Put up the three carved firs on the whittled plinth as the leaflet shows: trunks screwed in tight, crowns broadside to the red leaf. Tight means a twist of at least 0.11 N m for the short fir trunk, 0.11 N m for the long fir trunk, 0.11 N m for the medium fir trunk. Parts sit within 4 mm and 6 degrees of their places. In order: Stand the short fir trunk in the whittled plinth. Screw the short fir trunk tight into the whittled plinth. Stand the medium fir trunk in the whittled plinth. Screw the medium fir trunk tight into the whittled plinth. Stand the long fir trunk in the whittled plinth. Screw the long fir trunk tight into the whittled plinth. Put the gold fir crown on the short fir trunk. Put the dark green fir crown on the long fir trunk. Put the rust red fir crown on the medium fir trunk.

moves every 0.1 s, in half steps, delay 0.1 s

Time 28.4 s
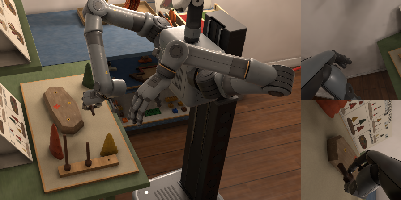C535 R452794644499585553400500498008t516531623i525567625m506545563r486543556e456695683 L511714536499600501573500568096t517513622i529394623m506393625r482393621e619689549

R465498535474526501500
R467498535472528503500
R467498533472528505500
R469498533474526505500
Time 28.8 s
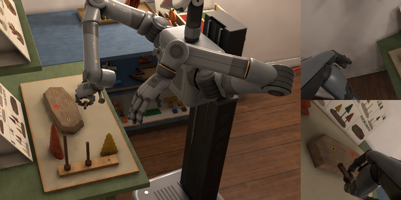C535 R445794651506594533402500518008t516531623i525567625m506545563r486543556e456695700 L511714536499600501573500568096t517513622i529394623m506393625r482393621e619688549

R469498533474526507500
R469498535474526509500
R469498535476528509500
R469500533476528511500
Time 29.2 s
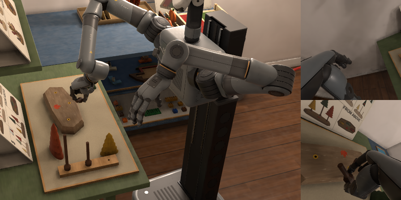C535 R438794658505599513407500538008t516531623i525567625m506545563r486543556e460695715 L511714536499600501573500568096t517513622i529394623m506393625r482393621e619688549

R471500533476526511500
R471500533476526513500
R471500533477526515500
R471500533477526517500
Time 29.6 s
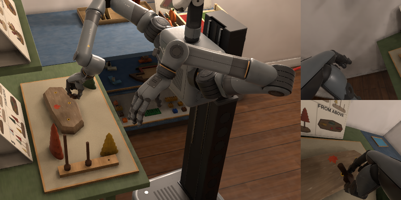C535 R431794664496600494417500556008t516531623i525567625m506545563r486543556e465697726 L511714536499600501573500568096t517513622i529394623m506393625r482393621e619688549

R471500531477528517500
R473500531479528517500
R473500531481526519500
R473500531481526519500
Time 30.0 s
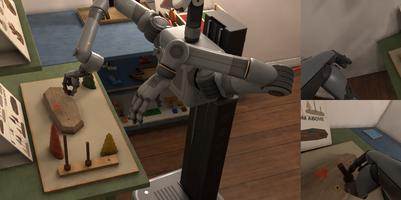C535 R424794671480596480430500572008t516531623i525567625m506545563r486543556e469699733 L511714536499600501573500568096t517513622i529394623m506393625r482393621e619688549

R473502531481528521500
R473502531483528521500
R473502531485526524500
R471502529487526524500
